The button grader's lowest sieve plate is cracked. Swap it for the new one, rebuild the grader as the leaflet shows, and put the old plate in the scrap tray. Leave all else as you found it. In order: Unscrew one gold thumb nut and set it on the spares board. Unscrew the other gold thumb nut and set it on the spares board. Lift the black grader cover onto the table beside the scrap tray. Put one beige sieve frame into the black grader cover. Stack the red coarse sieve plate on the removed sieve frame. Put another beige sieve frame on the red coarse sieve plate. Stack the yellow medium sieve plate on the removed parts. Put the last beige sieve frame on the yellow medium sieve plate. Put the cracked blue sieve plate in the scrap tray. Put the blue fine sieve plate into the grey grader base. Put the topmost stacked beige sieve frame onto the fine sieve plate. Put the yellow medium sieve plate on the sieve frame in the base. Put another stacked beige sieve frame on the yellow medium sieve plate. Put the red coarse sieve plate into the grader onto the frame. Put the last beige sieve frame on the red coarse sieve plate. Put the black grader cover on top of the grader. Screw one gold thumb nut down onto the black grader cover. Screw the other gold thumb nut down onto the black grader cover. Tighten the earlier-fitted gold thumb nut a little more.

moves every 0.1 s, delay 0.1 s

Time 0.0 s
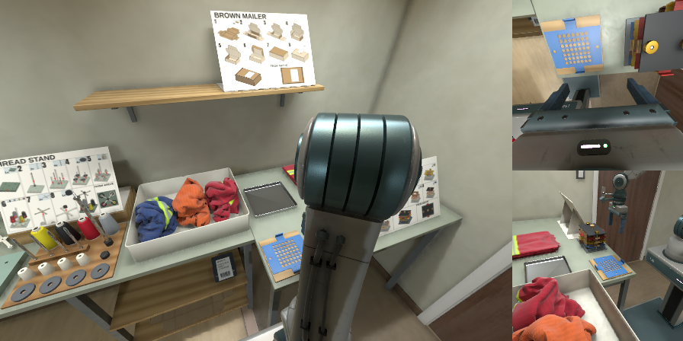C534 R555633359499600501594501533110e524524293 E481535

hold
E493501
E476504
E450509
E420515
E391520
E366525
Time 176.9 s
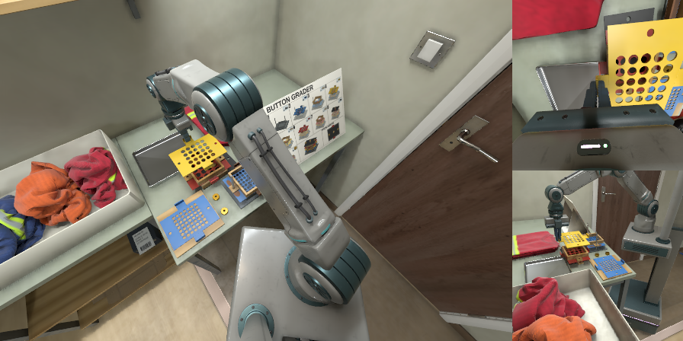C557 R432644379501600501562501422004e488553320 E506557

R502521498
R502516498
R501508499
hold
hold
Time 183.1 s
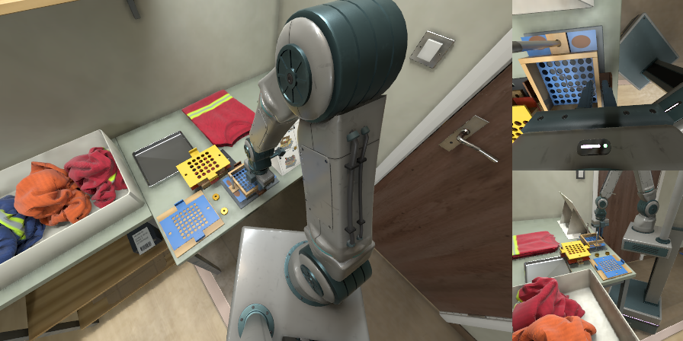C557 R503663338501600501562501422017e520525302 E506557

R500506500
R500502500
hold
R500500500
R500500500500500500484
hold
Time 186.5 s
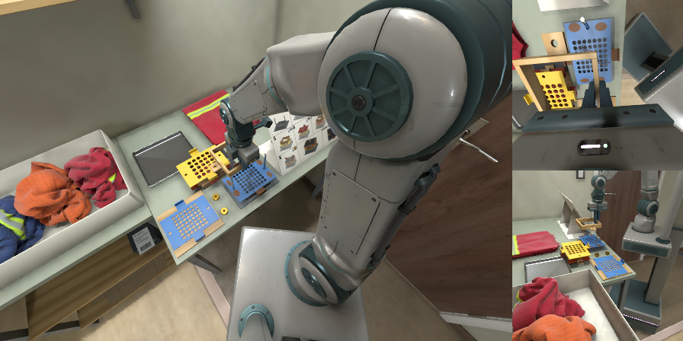C557 R487633342501600501562500422007e526519286 E506557

R449500513
R451499513
R455505513
R461513511
R475522507
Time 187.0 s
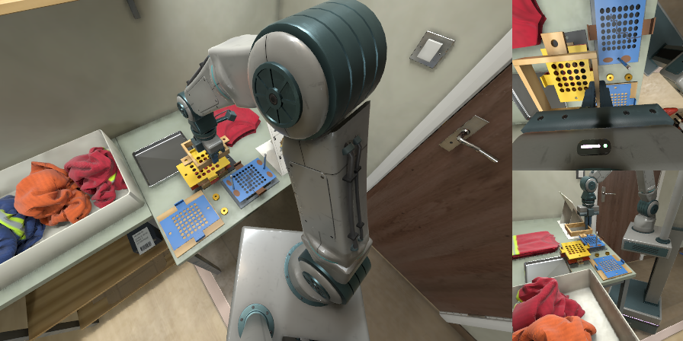C557 R462634349501600501562500422007e512526297 E506557

R489527504
R498530501
R501529500
R500525500
R500519501
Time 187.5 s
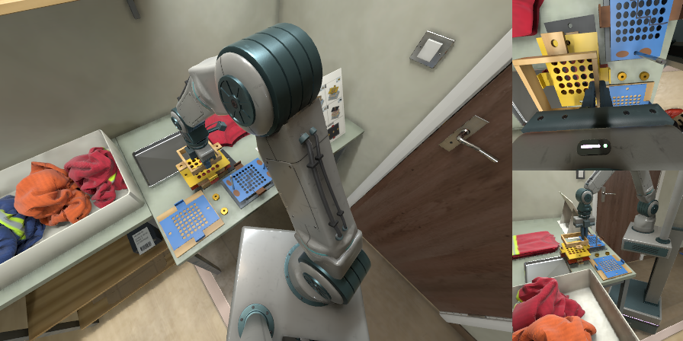C557 R455647351501600501562500422007e503532304 E506557

R499510501
R500503500
hold
hold
R499503500
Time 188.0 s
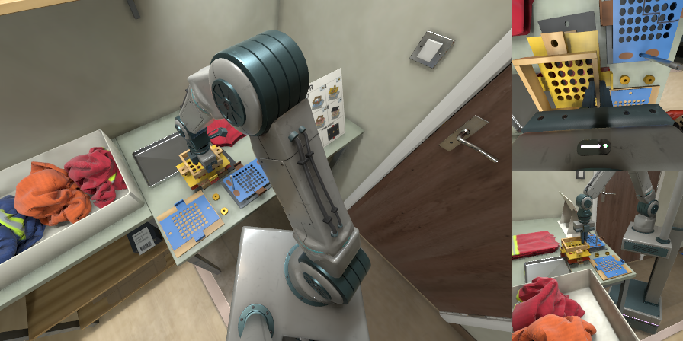C557 R455653351501600501562501422007e501534306 E506557

R499506500
R500509499
R501509499
R500509500
R500507501
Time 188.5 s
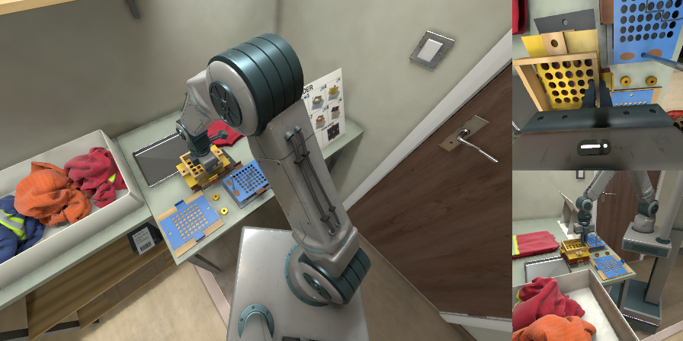C557 R455656351501600501562500422007e500536307 E506557

R500504500
hold
hold
hold
R500501500500500500514
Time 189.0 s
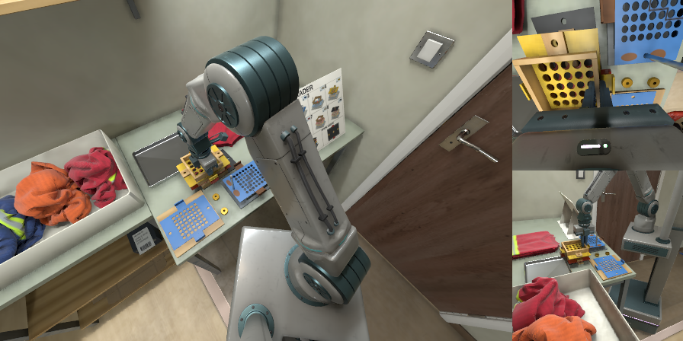C557 R455658351501600502562501422007e499537308 E506557

R500501500500500500510
hold
hold
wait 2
R501490499
R502480498499500501500
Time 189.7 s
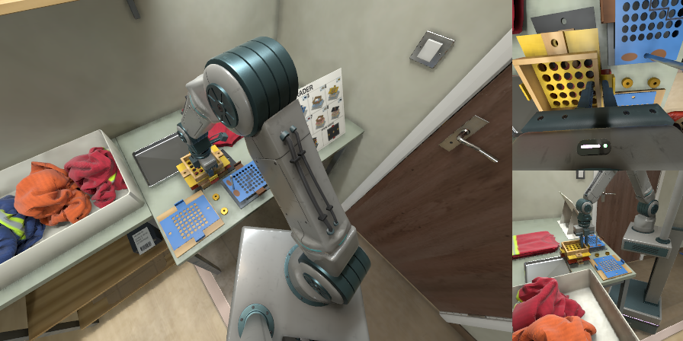C557 R455658351501600502562501422017e499537308 E506557

R506470497
R512466496
R522465492
R532469489
R541480487
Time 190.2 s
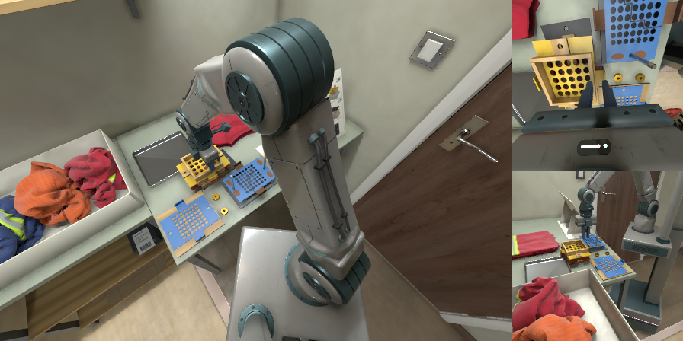C557 R460644349500600501562501422017e508529301 E506557

R546492486
R549500484
R550501482
R550501480
R549501481
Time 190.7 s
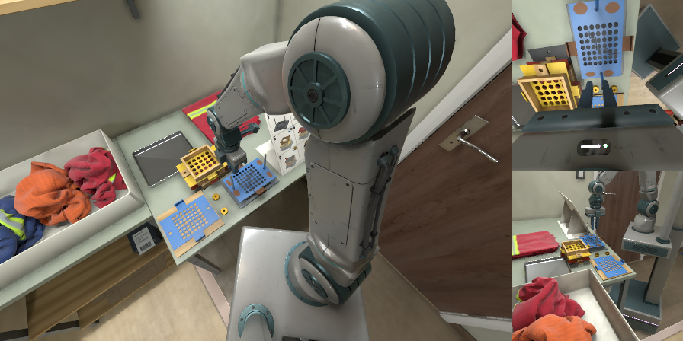C557 R483639341500600501562501422017e522521290 E506557

R546503484
R541506487
R529513491
R517520494500500499500
R507522498
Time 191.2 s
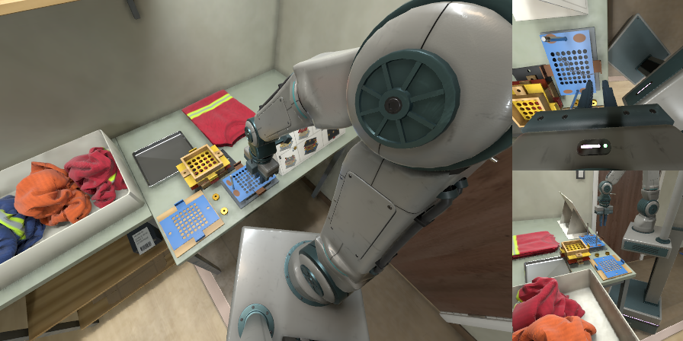C557 R505642333499600501562501422017e532517282 E506557

R502520499
R501518499
R501517499
R501517500
R500516500
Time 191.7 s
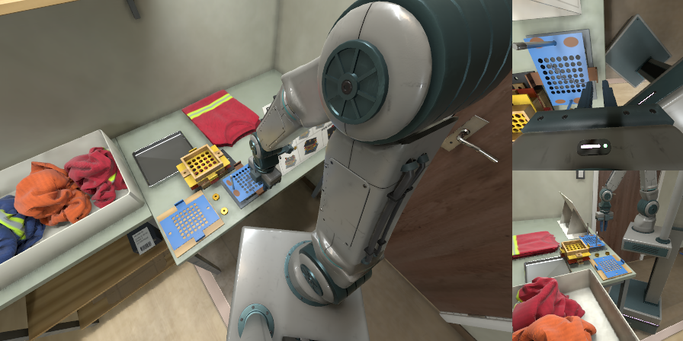C557 R507652332500600501562500422017e528520290 E506557

R500516500
R499515499
R499510500
hold
hold
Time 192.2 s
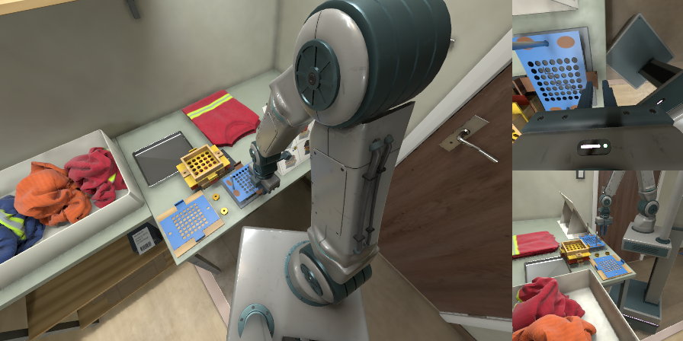C557 R507660332500600501562500422017e524523297 E506557

hold
R500505500
R500509501
R500511501
R500511500
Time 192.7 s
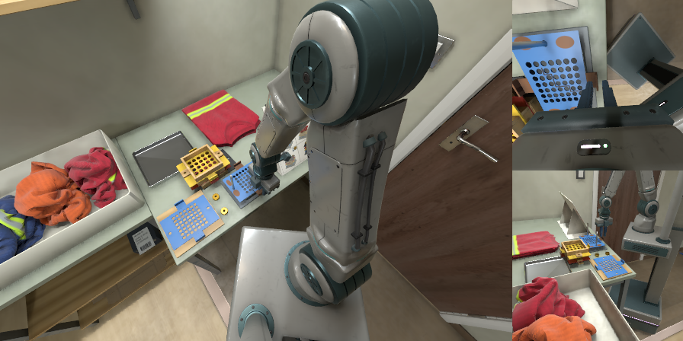C557 R507662333500600501562500422017e523524299 E506557

R500510499
R500509500
R501505500
hold
hold
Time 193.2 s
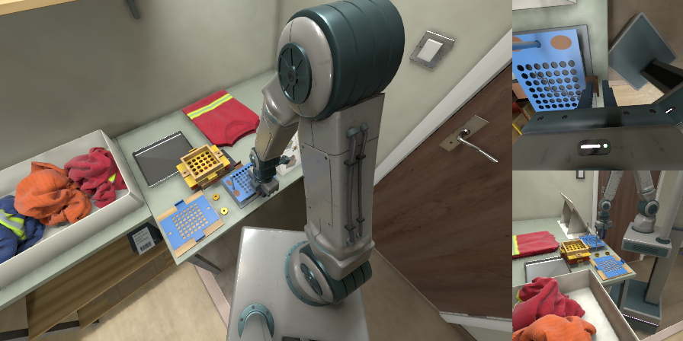C557 R506666333500600501562501422017e520526303 E506557

R500501500
R500501500500500500483
hold
hold
hold
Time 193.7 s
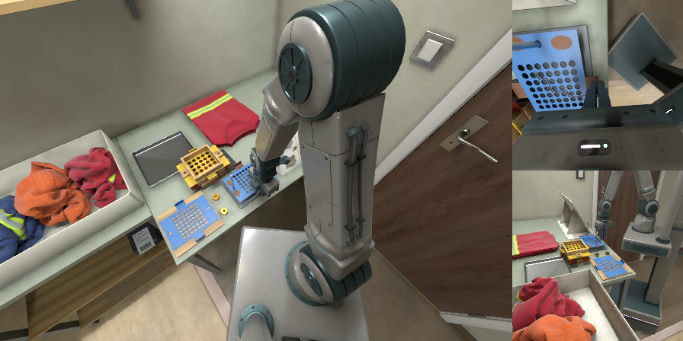C557 R506666333500600501562501422004e520526303 E506557

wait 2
R501497499
R501494499
R500490500
R500488500
R500487500
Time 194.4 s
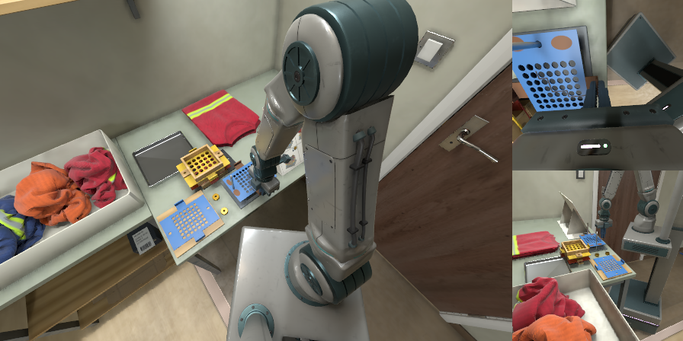C557 R507664332501600501562500422004e521525301 E506557

R500486499
R500486500
R500486501
R500486501
R500487500
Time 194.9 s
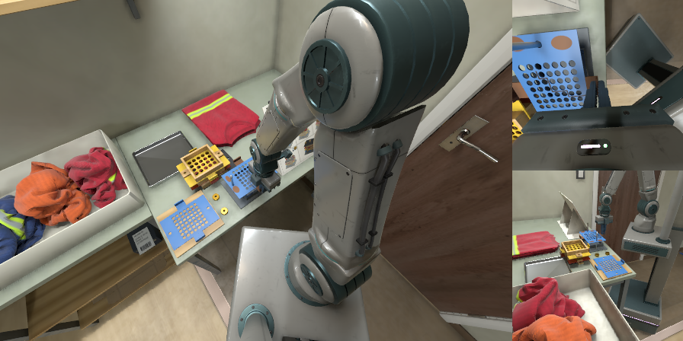C557 R507657332500600501562500422004e525522295 E506557

R500492500
hold
hold
R500493500
R500487500
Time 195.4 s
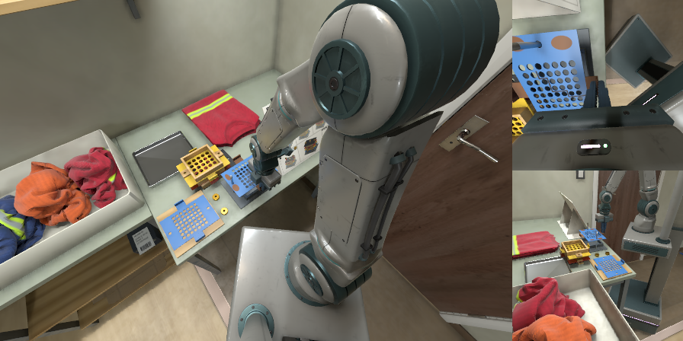C557 R507654332501600501562500422004e526520291 E506557

R499483500
R499483500
R500482500
R501482500
R500483500
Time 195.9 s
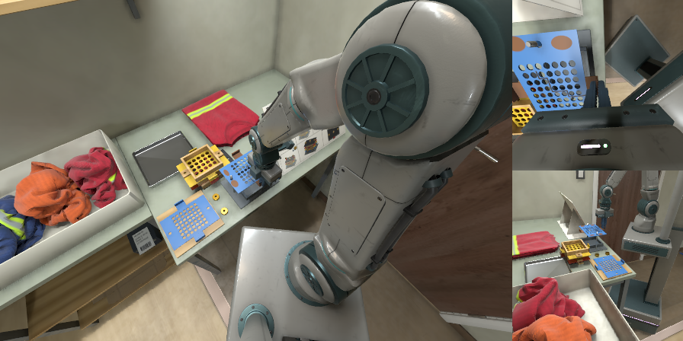C557 R507645332500600501562500422004e530518284 E506557

R500484501
R500482501
R499479501
R492480504
R483485507
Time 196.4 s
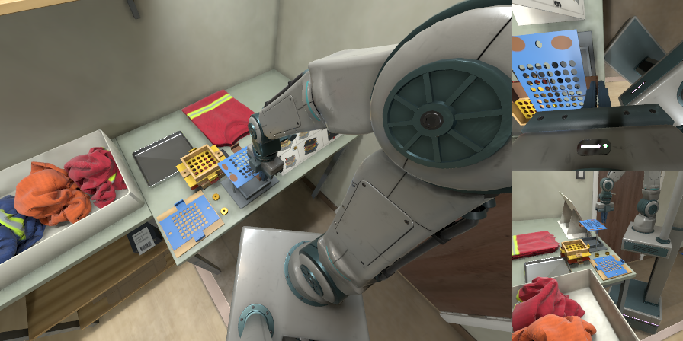C557 R506636333500600501562500422004e535516277 E506557

R470493511
R459499514
R451502515
R448502515
R448500515
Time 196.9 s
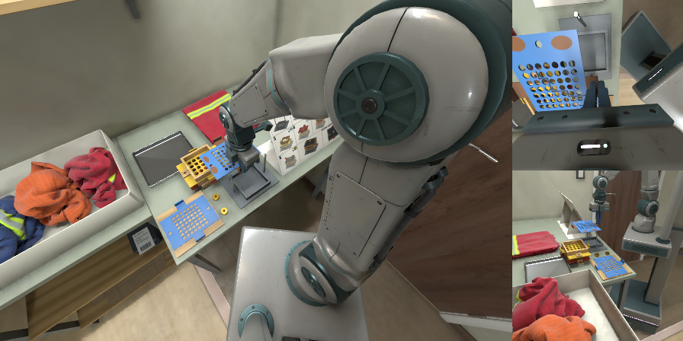C557 R490633338501600501562500422004e528518284 E506557

R448500516
R448500517
R448500518
R448499518
R448499517
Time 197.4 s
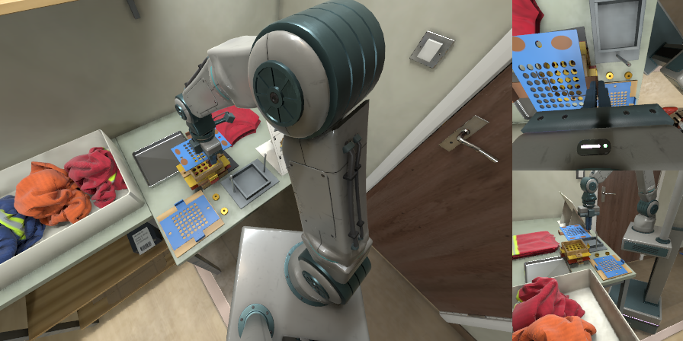C557 R460634348501600501562500422004e513525296 E506557

R449500515
R450501514
R450501514
R449500515
R449501516
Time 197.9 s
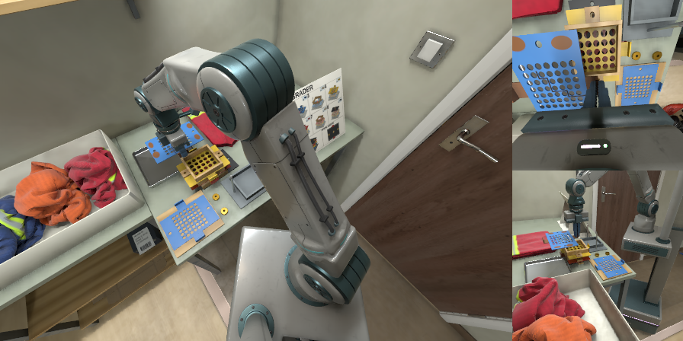C557 R434634355501600501562500422004e497536306 E506557

R451504517
R458513516
R465523512
R476531508
R485534505
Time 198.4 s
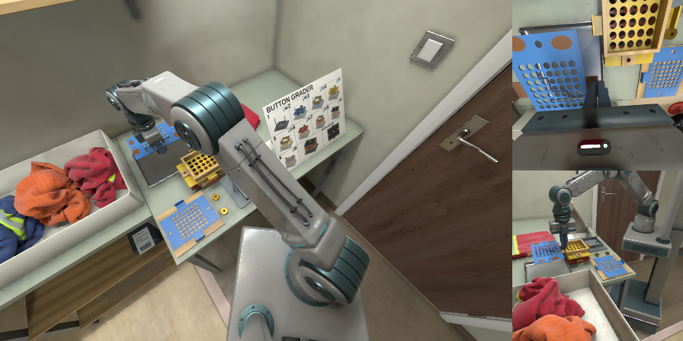C557 R412641362501600500562500422004e481555313 E506557

R494534503
R498533501
R499533501
R499531502
R499525502
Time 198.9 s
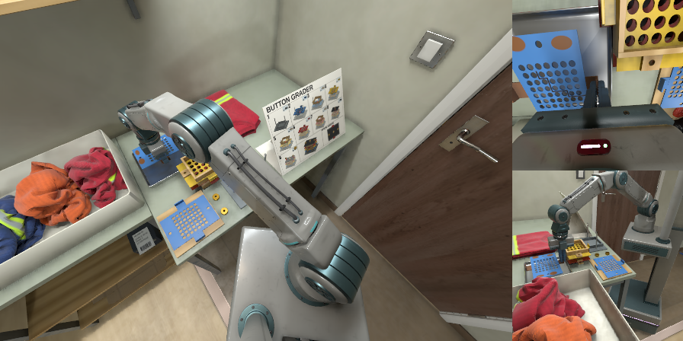C557 R409659364501600501562500422004e475565317 E506557

R499517502
R500508501
hold
R500499500
hold
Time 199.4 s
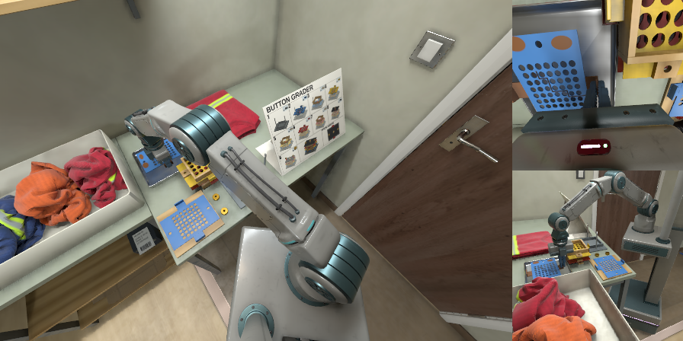C557 R409665365501600501562500422004e473570318 E506557

R500500500
R500503500
R501507499
R501509499
R501510499
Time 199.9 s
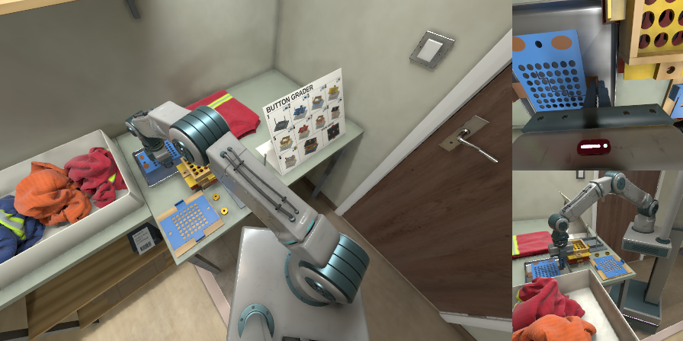C557 R409667364501600501562500422004e473570318 E506557

R501509499
R501509499
R500508499
R499508500
R499505500
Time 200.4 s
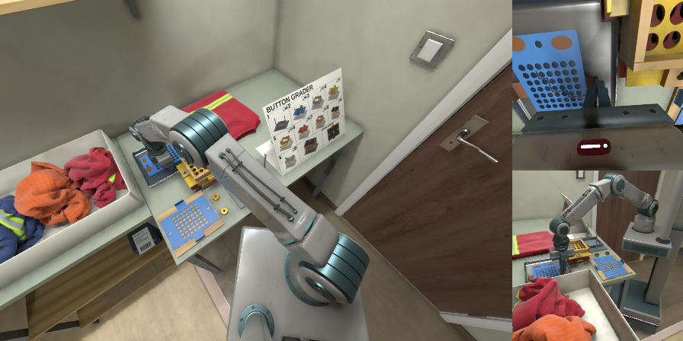C557 R409672364501600501562500422004e472572319 E506557

hold
hold
hold
R500499500500500500515
R500499500500500500512
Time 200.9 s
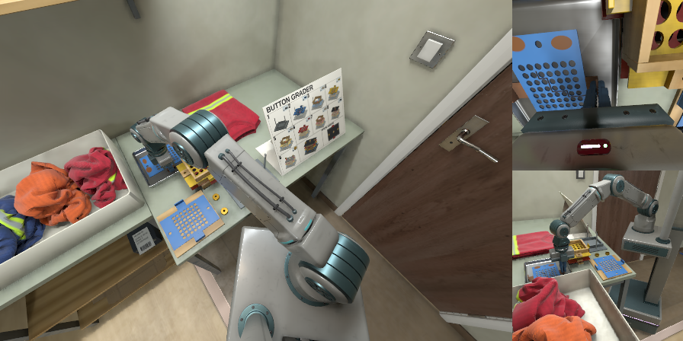C557 R409673364500600501562501422005e472573319 E506557

hold
hold
R501500500
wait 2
R500500500
hold
R500498500
R501491500
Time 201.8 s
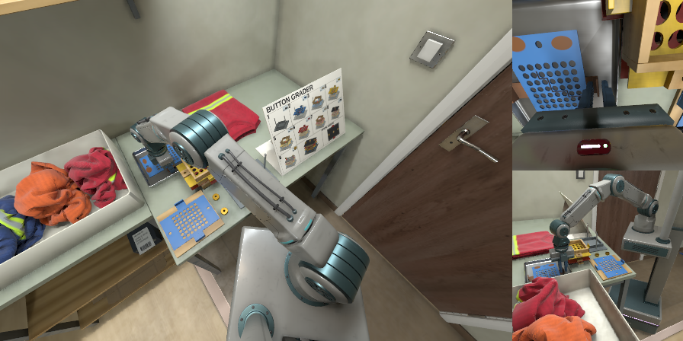C557 R409673364500600501562500422016e472573319 E506557

R502481498500500500504
R502472493
R503469486
R508475473
R515484462
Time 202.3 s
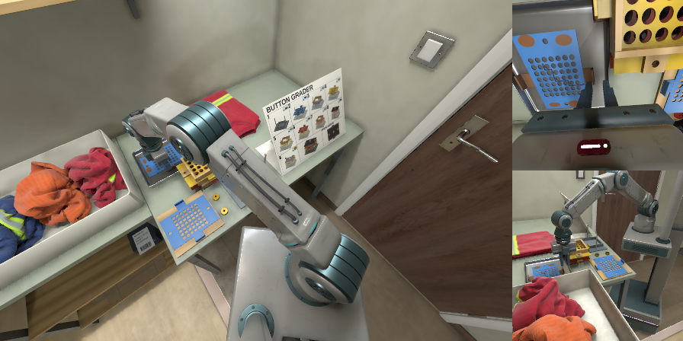C557 R410661360500600501562501422020e474566316 E506557

R520492455500501500500
R522496453500501500503
R522499454
R520500455e513476480
R517502459500500500495
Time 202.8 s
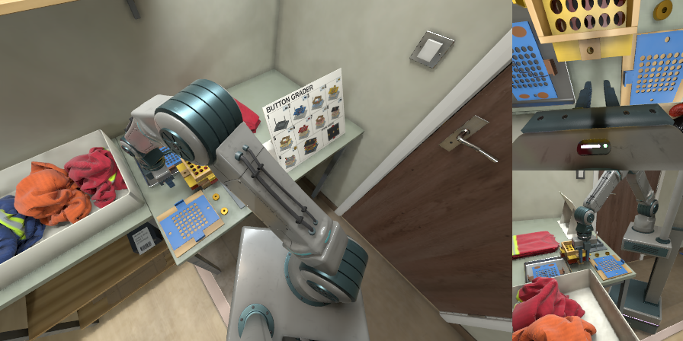C557 R420658337500600502562501421023e480548304 E506557

R514504465
R510510476
R505516487
R502518495
R501515498
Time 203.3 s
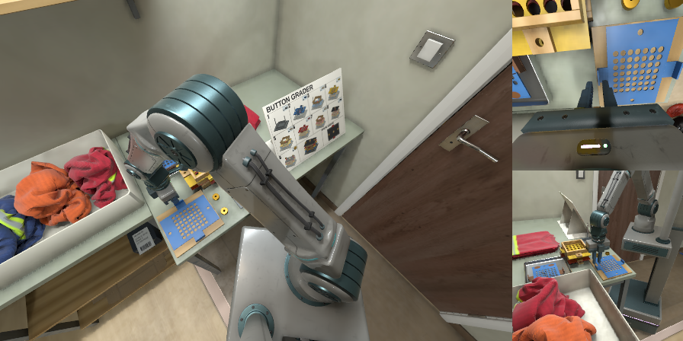C557 R425663324500600502562501421018e483542297 E506557

R501508500
hold
hold
R500500500
R500501500500500500503
R501504500
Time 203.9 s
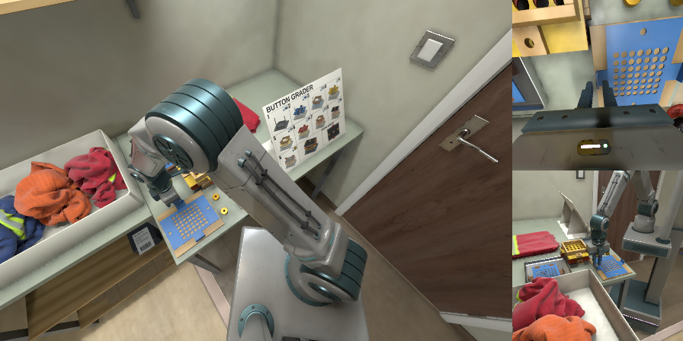C557 R425666324500600502562501421018e481544298 E506557

R502508500500499499496
R503510500
R502510500
R501509501500500500506
R500508501
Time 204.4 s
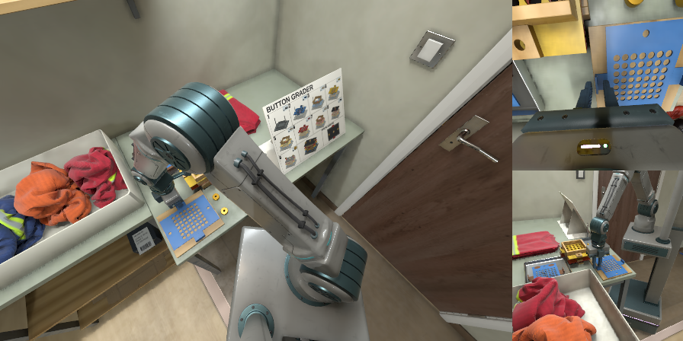C557 R426670324501600501562501422017e480546299 E506557

hold
R500502500
hold
hold
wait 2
R500501500500500500484
